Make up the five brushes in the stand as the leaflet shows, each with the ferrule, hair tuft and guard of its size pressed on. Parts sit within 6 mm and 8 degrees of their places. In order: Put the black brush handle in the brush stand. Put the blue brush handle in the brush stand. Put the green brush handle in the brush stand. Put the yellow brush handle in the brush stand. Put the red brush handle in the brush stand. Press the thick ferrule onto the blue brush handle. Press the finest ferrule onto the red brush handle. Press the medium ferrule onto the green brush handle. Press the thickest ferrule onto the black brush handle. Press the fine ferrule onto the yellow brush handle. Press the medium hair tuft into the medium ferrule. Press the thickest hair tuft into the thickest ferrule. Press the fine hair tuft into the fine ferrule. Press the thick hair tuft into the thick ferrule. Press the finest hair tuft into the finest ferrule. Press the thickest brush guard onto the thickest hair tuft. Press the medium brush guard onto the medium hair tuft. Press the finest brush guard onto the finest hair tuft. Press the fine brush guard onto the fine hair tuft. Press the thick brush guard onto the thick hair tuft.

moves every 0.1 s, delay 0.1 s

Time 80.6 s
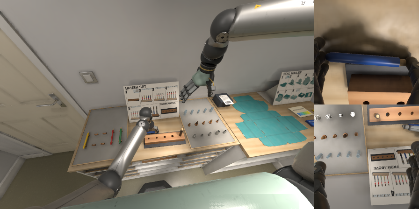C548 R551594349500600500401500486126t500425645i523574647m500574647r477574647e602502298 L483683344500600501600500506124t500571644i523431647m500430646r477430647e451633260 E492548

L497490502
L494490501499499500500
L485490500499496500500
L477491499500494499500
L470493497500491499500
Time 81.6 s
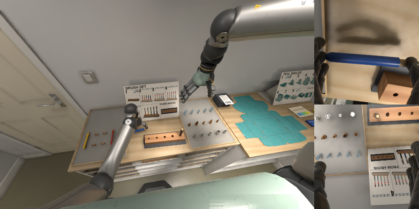C548 R551594349500600500401500486126t500425645i523574647m500574647r477574647e602502298 L462676344501600500596499530124t500571644i523431647m500430646r477430647e443635258 E492548

L480498496500488500500
L480498496500488501500
L480499496500487501500
L481500496500487500500
L482499497500486500500
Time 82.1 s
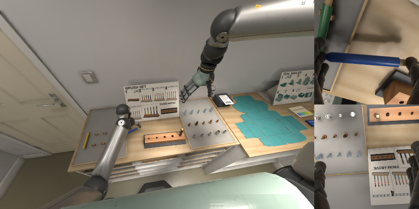C548 R551594349500600500401500486126t500425645i523574647m500574647r477574647e602502298 L451675342500600500586500551124t500571644i523431647m500430646r477430647e438635256 E492548

L483499498500486500500
L483499498500486500500
L483499497499486500500
L484499496500486501500
L483499496500486501500
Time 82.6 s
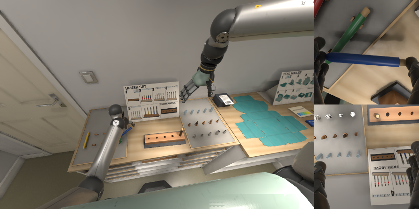C548 R551594349500600500401500486126t500425645i523574647m500574647r477574647e602502298 L442675341501600499569500572124t500571644i523431647m500430646r477430647e434635255 E492548

L482499496500486500500
L481499497500486500500
L481500496500486500500
L479500496500486500500
L478499496500485500500
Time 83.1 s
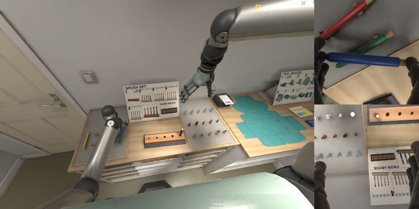C548 R551594349500600500401500486126t500425645i523574647m500574647r477574647e602502298 L432675340500600499548500588124t500571644i523431647m500430646r477430647e429635254 E492548

L478498495500484500500
L478499494500484501500
L476500493500484501500
L476500494500485500500
L476500494500485500500
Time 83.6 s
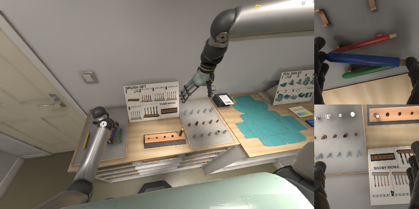C548 R551594349500600500401500486126t500425645i523574647m500574647r477574647e603502298 L420675337500600500519500598124t500571644i523431647m500430646r477430647e424635252 E492548

L477500494500485500500
L479500494500487500500
L480500494500488500500
L482500495500490500500
L485500496500492501500
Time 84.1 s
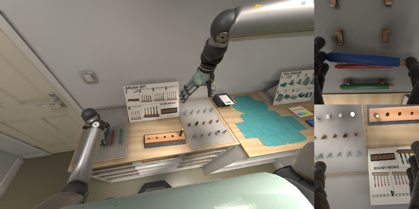C548 R551594349500600500401500486126t500425645i523574647m500574647r477574647e603502298 L408675334501600500494500600124t500571644i523431647m500430646r477430647e420634251 E492548

L488501497500494501500
L491503497500496500500
L493504497500497500500
L496503498
L498501499
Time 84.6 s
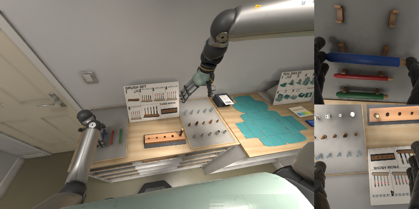C548 R551594349500600500401500486126t500425645i523574647m500574647r477574647e603502298 L403677333500600500485500599124t500571644i523431647m500430646r477430647e419634251 E492548

L499500499500500500500
hold
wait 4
L501499500
hold
hold
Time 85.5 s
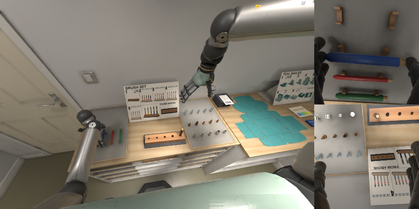C548 R551594349500600500401500486126t500425645i523574647m500574647r477574647e603502298 L403677334500600499485501599124t500571644i523431647m500430646r477430647e419634251 E492548

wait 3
L500500498
L500500498501499500500
L500501498
L500501498
L500501498
L500502498
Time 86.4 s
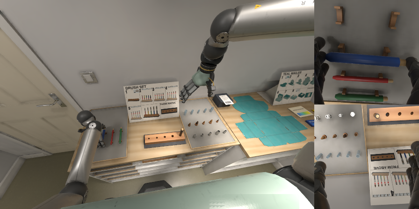C548 R551594349500600500401500486126t500425645i523574647m500574647r477574647e603502298 L403678333500600500484500599124t500571644i523431647m500430646r477430647e420635250 E492548

L500502499
L500501499
L499501499
L499502498
L500502499
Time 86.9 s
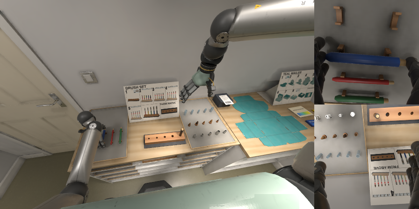C548 R551594349500600500401500486126t500425645i523574647m500574647r477574647e603502298 L403679333500600500484500599124t500571644i523431647m500430646r477430647e421635250 E492548

L500502499
L500501499
L500501499
hold
L500500499
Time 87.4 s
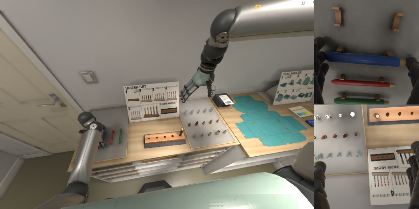C548 R551594349500600500401500486126t500425645i523574647m500574647r477574647e603502298 L403681333500600500484500599124t500571644i523431647m500430646r477430647e421635250 E492548

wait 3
Lt500498501i500499500m500502501
Lt500499500i500501500m500500501
Lt500501500i500499500m500499500r500499500
hold
Lt500502500i500498500m500499500r500498500
Lt500502500i500498500r500498500
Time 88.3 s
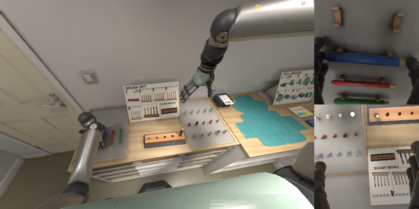C548 R551594349500600500401500486126t500425645i523574647m500574647r477574647e603502298 L403681333500600500484500599126t500572644i523430647m500428646r477429647e422635250 E492548

Lt500503500i500498500m500497500
Li500498500r500499500
Lt500502501
Li500499500m500501501
Lt500500501
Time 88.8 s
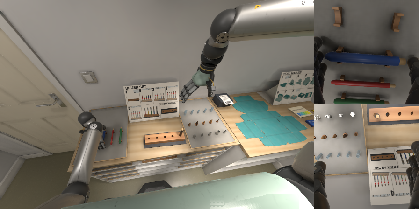C548 R551594349500600500401500486126t500425645i523574647m500574647r477574647e603502298 L403681333500600500484500599126t500576644i523426647m500425646r477426647e421635250 E492548

hold
L500498499
L500496499
L500492499
L500487499
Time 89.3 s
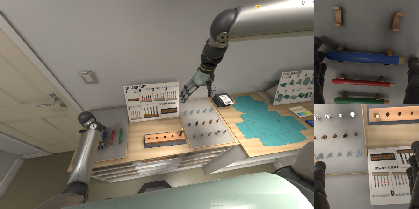C548 R551594349500600500401500486126t500425645i523574647m500574647r477574647e603502298 L403680333500600500484500599126t500576645i523426647m500426647r477426647e421635250 E492548

L500486499
L500490499
L500494499
hold
hold
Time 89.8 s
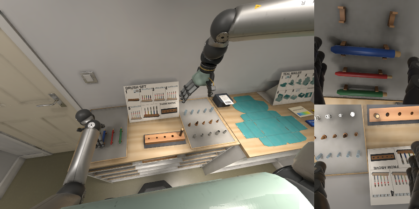C548 R551594349500600500401500486126t500425645i523574647m500574647r477574647e603502298 L403675333500600500484500599126t500576645i523426647m500426647r477426647e418634250 E492548

hold
L500500499500501500500t500496500i500504500m500503500r500503500
L500499499500503500500t500493500i500507500m500507500r500507500
L500499499500507500500t500490500i500509500m500510500r500509500
L500499499500510500500t500490500i500510500m500510500r500510500
L500500499500512500500t500491500i500510500m500510500r500510500
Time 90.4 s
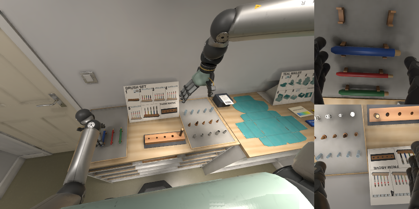C548 R551594349500600500401500486126t500425645i523574647m500574647r477574647e603502298 L403675333500600500489500599118t500569646i523433647m500433647r477433647e418634250 E492548

L500499499500514500500t500493499i500511499m500510499r500511499
L500499499500515500500t500494499i500511499m500511499r500511499
L500499499500515500500t500494499i500511500m500511500r500511500
L500500500501515500500t500493499i500511500m500511500r500510500
L500500500501514500500t500492500i500511500m500511500r500511500
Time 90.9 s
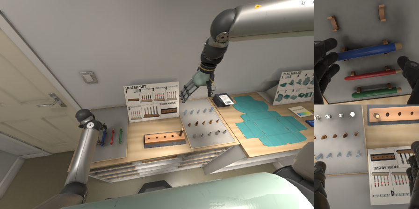C548 R551594349500600500401500486126t500425645i523574647m500574647r477574647e603502298 L403675333500600500515500599091t500558645i523450646m500450646r477450646e420635250 E492548

L500499499500514500500t500491500i500511500m500511500r500511500
L500499499500515500500t500490500i500511500m500511500r500512500
L501499499500515500500t500490500i500512500m500512500r500512500
L501499499500514500500t500490500i500511500m500511500r500511500
L500499499500514500500t500490500i500505500m500505500r500505500
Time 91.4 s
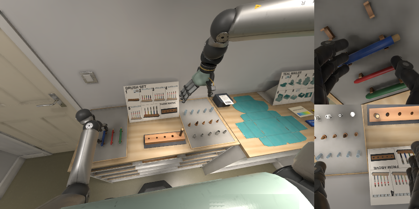C548 R551594349500600500401500486126t500425645i523574647m500574647r477574647e603502298 L403675333500600500542500591063t500546645i523466646m500466647r477466646e422635250 E492548

L500500500500515500500t500490500i500504500m500504500r500504500
L500500499500515500500t500489500
L499499499501516500500t500499500i500501500m500501500r500501500
L499499499501517500500t500496500i500503500m500503500r500503500
L500500499500518500500t500498500i500501500m500501500r500501500
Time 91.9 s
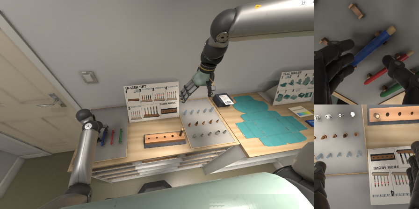C548 R551594349500600500401500486126t500425645i523574647m500574647r477574647e603502298 L403675333500600500566500575044t500534645i523473646m500473646r477473646e424636249 E492548

L500500498500517500500t500495500
L500500499500518500500t500495500
L500500499500518500500t500496499i500502500m500502500r500502500
L500500499500517500500t500498500i500499500m500499500r500499500
L501500499500516500500t500498500i500499500m500499500r500499500
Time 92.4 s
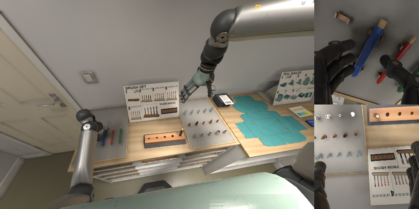C548 R551594349500600500401500486126t500425645i523574647m500574647r477574647e603502298 L403675333500600500587500548038t500530645i523474646m500474646r477474646e427636249 E492548

L501500499500515500500i500499500m500499500r500499500
L500501499500513500500
L499501499500511500500
L499501499501508500500
L500501499501506500500
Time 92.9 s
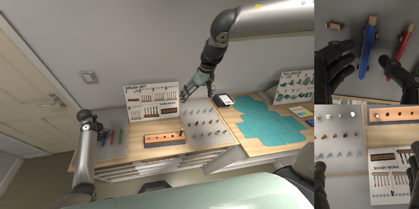C548 R551594349500600500401500486126t500425645i523574647m500574647r477574647e603502298 L403676333500600500597500524037t500528645i523474646m500474646r477474646e428637249 E492548

L500504499500505500500
L500507499500503500500
L500508498
L500508498
L500507499500500500500
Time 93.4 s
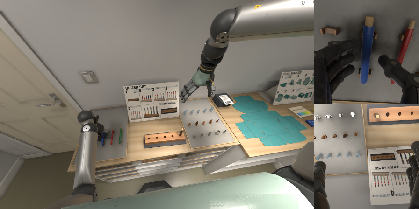C548 R551594349500600500401500486126t500425645i523574647m500574647r477574647e603502298 L403679333500600500599500516036t500528645i523474646m500474646r477474646e430637249 E492548

L501506499
L500504499
L500502499
hold
hold
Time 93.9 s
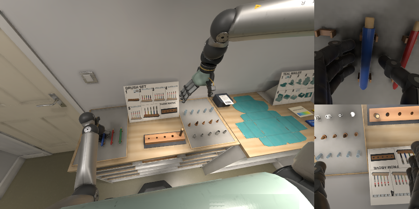C548 R551594349500600500401500486126t500425645i523574647m500574647r477574647e603502298 L403682333500600500599500516036t500528645i523474646m500474646r477474646e430637249 E492548

hold
L499499499t500496500i500503500m500503500r500503500
L498499498500501500500t500495500i500505500m500505500r500505500
Lt500495500
L499499498t500495500i500505500m500505500r500505500
L499499499t500495500i500505500m500505500r500505500
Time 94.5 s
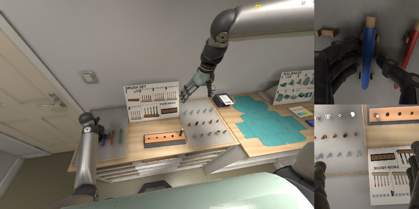C548 R551594349500600500401500486126t500425645i523574647m500574647r477574647e603502298 L402682333500600500599500515028t500523645i523478646m500478646r477478646e430637248 E492548

Lt500495500i500505500m500505500r500505500
Lt500495500i500505500m500505500r500505500
Lt500495500i500505500m500505500r500505500
Lt500495500i500505500m500505500r500505500
Lt500499500i500505500m500505500r500505500
